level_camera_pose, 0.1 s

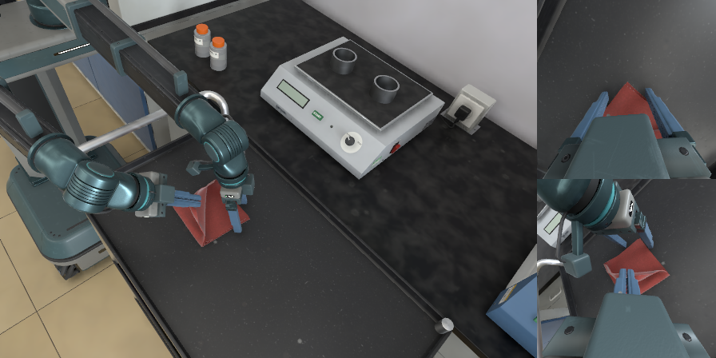R -90 650 420, 58 71 40, 5 46 -89, 2. L 11 716 436, 16 99 -2, -12 0 -99, 68. Camera 1580, 9 79 60, 99 -11 0
R478662355558571540505546411002 L503679359516599498488500401068

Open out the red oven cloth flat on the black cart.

R478663355559571540505546411000 L503679359516599498488499401068
